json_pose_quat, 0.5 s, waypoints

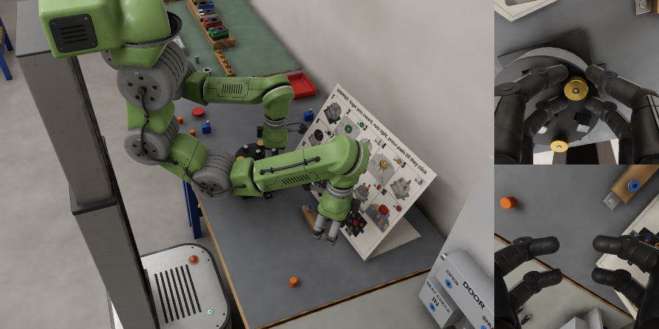R 425 -399 123, 0 0 -100, 76 65 0, 29, tips 18 -23 130, 18 23 131, -18 23 131, -18 -23 130. L 391 -104 101, 0 0 -100, -29 -96 0, 17, tips 19 16 147, 18 -17 146, -18 -17 146, -18 17 146. Base. Camera 8 -968 1012, 24 68 -70, 94 -34 -1
{"right": {"position": [0.425, -0.399, 0.123], "rotation": [0.002, -0.418, -0.908, 0.000], "gripper": 0.029, "thumb": [0.018, -0.023, 0.130], "index": [0.018, 0.023, 0.131], "middle": [-0.018, 0.023, 0.131], "ring": [-0.018, -0.023, 0.130]}, "left": {"position": [0.391, -0.104, 0.101], "rotation": [0.000, -0.989, 0.147, -0.002], "gripper": 0.017, "thumb": [0.019, 0.016, 0.147], "index": [0.018, -0.017, 0.146], "middle": [-0.018, -0.017, 0.146], "ring": [-0.018, 0.017, 0.146]}, "base": [0.000, 0.000, 0.000]}

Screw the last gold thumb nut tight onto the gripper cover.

{"right": {"thumb": [0.018, -0.023, 0.131], "middle": [-0.018, 0.023, 0.130], "ring": [-0.018, -0.022, 0.131]}, "left": {"position": [0.390, -0.104, 0.102], "rotation": [0.001, -0.925, -0.380, -0.002], "thumb": [0.019, 0.016, 0.146]}}
